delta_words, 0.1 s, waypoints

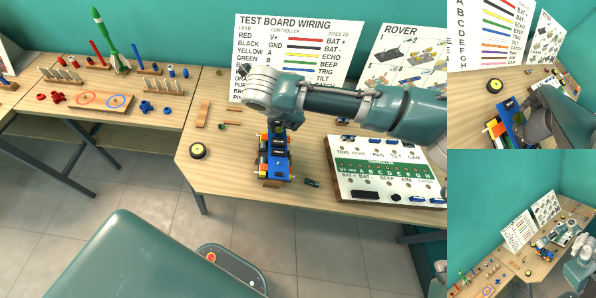R 164 465 361, 0 100 -1, 91 0 42, 12, tips 15 29 124, 15 67 125, 7 45 62, -10 42 56, -22 42 51. Base. Head 28 58. Camera 1348, 0 85 52, 100 0 0

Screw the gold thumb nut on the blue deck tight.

R right 2 up 1 near 1 ccw 38 open 5t500495500i500502500m500499501r500500501l500500500 B500500500
